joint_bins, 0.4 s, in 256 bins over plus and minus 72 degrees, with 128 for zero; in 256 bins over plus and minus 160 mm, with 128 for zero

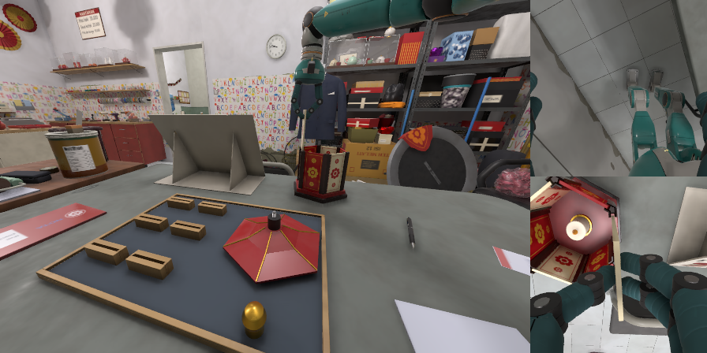R joints 90 93 -64 62 -79 95 135, 497 -586 267, 4 4 -100, 79 61 6, 0, tips 0 -9 145, 12 7 147, -12 7 146. L joints 109 80 -61 113 -69 102 -29, 426 236 332, 0 0 -100, 0 -100 0, 126, tips 0 75 145, 12 -74 147, -12 -74 147. Torso joints 434. Base. Head -46 20. Camera 168 -67 272, 66 -67 -34, -72 -70 0

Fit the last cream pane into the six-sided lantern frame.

119 128 127 132 131 118 129 0 128 128 128 128 128 128 128 128 128 128 128 128 128 128 128 128 255 128 128 128 128 128 128 128 128 128 128 128 128 128 128 128
